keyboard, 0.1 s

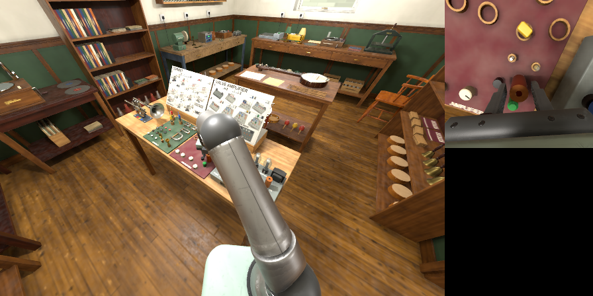R -81 662 579, 2 100 9, 98 0 -20, 43. Head 5 46. Camera 718, 0 72 70, 100 0 0

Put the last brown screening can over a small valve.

> x8
